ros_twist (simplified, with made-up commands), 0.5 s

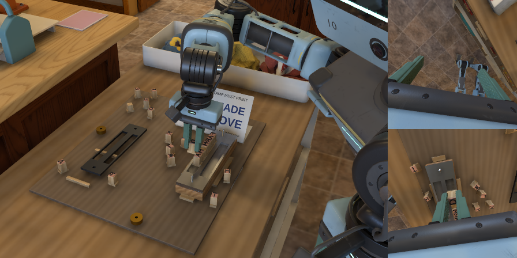R 441 -259 122, 4 -4 -100, 81 -58 6, 15. L 415 308 329, 0 0 -100, 0 -100 0, 110. Base. Camera 630 496 737, -20 -78 -59, -97 23 2

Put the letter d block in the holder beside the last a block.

right_twist: {linear: {x: -0.001, y: 0.007, z: -0.088}, angular: {x: -0.01, y: -0.01, z: -0.07}}
right_gripper: {position: 0.009}
left_twist: {linear: {x: 0.000, y: 0.000, z: 0.000}, angular: {x: 0.00, y: 0.00, z: 0.00}}
left_gripper: {position: 0.110}
cmd_vel: {linear: {x: 0.000, y: 0.000}, angular: {z: 0.000}}
